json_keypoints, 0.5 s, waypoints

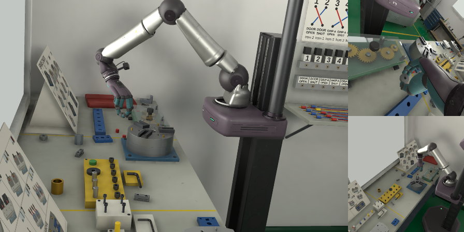R 467 -121 69, 0 0 -100, -58 81 0, 22, tips 15 29 123, 23 66 125, 6 65 124, -10 42 56, -21 42 51. Base. Camera 741 1627 631, -26 -92 -30, -97 23 11
{"arm": {"points": [466.6, -121.1, 189.3, 478.8, -138.2, 69.3, 454.4, -104.3, 69.3], "thumb": [15.4, 29.2, 123.5], "index": [23.3, 66.4, 124.9], "middle": [6.3, 65.4, 124.3], "ring": [-9.7, 42.4, 55.9], "little": [-21.5, 41.7, 50.9]}, "base": [0.0, 0.0, 0.000]}

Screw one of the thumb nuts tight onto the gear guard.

{"arm": {"points": [432.5, -95.2, 235.4, 440.1, -106.4, 115.4, 424.3, -84.4, 115.4], "thumb": [16.5, 41.8, 119.8], "index": [22.3, 58.9, 122.9], "middle": [6.1, 59.2, 122.1], "ring": [-9.8, 42.6, 55.7], "little": [-21.1, 41.1, 51.7]}, "base": [-0.2, 0.0, 0.000]}
